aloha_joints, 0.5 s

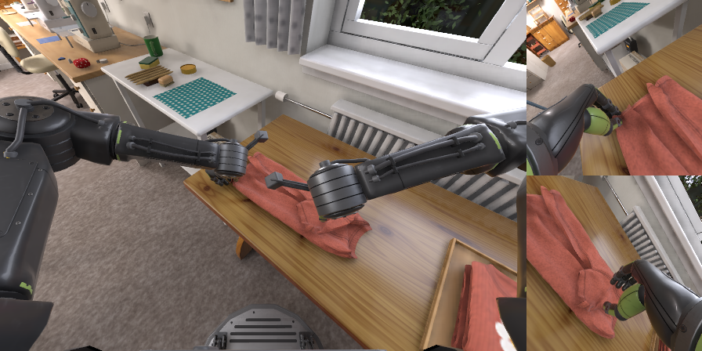R joints 102 35 -106 138 62 -103 120, 364 -152 85, -5 -13 -99, 93 -36 0, 37, tips 15 21 124, 21 72 125, 4 72 125, -12 72 121, -28 75 109. L joints 96 23 -115 105 53 -82 139, 517 94 23, 15 -17 -97, -73 -68 1, 0, tips 16 -39 125, 21 -54 127, 5 -50 126, -13 -47 122, -28 -49 109. Torso joints 283. Base. Head 0 49. Camera 100 -1 508, 66 0 -75, 0 -100 0
[1.683, 0.410, -2.004, 1.840, 0.924, -1.434, 2.419, 0.00, 0.016, -0.039, 0.125, 0.021, -0.054, 0.127, 0.005, -0.050, 0.126, -0.013, -0.047, 0.122, -0.028, -0.049, 0.109, 1.773, 0.608, -1.857, 2.405, 1.081, -1.799, 2.101, 0.38, 0.015, 0.021, 0.124, 0.021, 0.072, 0.125, 0.004, 0.072, 0.125, -0.012, 0.072, 0.121, -0.028, 0.075, 0.109, 0.283, 0.000, 0.000, 0.000, -0.002, 0.851]

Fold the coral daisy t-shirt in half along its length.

[1.678, 0.409, -2.006, 1.838, 0.919, -1.432, 2.421, 0.00, 0.017, -0.060, 0.116, 0.020, -0.037, 0.120, 0.005, -0.044, 0.122, -0.013, -0.047, 0.122, -0.028, -0.050, 0.109, 1.811, 0.440, -1.942, 2.382, 1.196, -1.804, 2.342, 0.38, 0.016, 0.020, 0.124, 0.021, 0.073, 0.125, 0.004, 0.072, 0.125, -0.012, 0.072, 0.121, -0.028, 0.075, 0.109, 0.285, 0.000, 0.000, 0.000, -0.002, 0.851]
